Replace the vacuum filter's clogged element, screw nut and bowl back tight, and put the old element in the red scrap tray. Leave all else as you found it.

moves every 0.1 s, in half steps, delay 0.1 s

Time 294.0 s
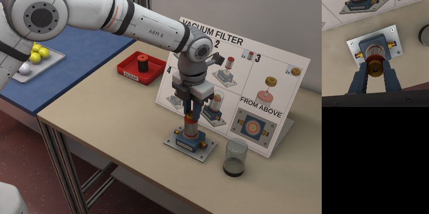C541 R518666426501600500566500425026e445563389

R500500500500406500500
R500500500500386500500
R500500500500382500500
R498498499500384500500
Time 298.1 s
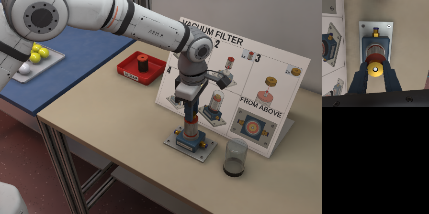C541 R518666426500600500442500418024e445563389

R500498500500618500500
R500498500500618500500
R500500500500618500500
R500500500500618500500
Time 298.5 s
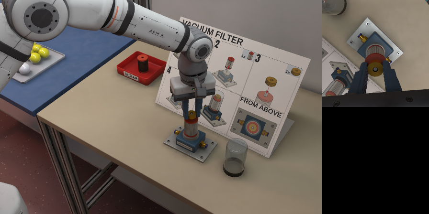C541 R519666426500600500401500488024e445563390

R500500500500618500500
R500500500500618500500
R501500498500618500500
R501500498500618500500
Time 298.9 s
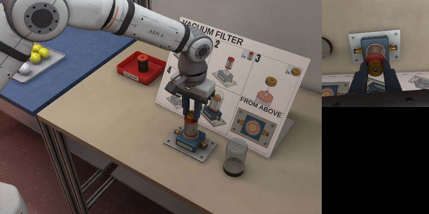C541 R519666426500600500426500567024e445564390

R501502498500618500500
R501500498500618500500
R501500498500618500500
R500500500500618500500
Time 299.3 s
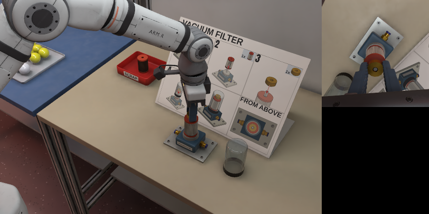C541 R518667426500600500500500600024e446564390

R500500500500618500500
R500500500500620500500
R498500499500620500500
R500498500500618500500
